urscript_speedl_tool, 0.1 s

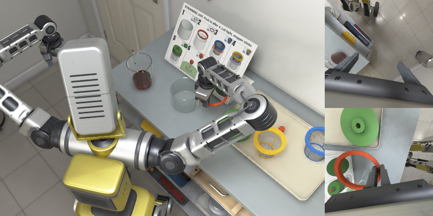R 99 1068 784, 1 100 0, -49 0 -87, 10. L -475 970 933, 0 100 0, -97 0 24, 110. Base. Camera 1229, -6 81 58, 100 7 0

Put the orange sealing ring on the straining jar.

speedl(in_tool([-0.156, -0.004, 0.012, -0.06, -0.03, 0.10]), a=5) # right
rq_move(239) # right
speedl(in_tool([0.000, 0.000, 0.000, 0.00, 0.00, 0.00]), a=5) # left
rq_move(0) # left
set_base([0.000, 0.000, 0.00])
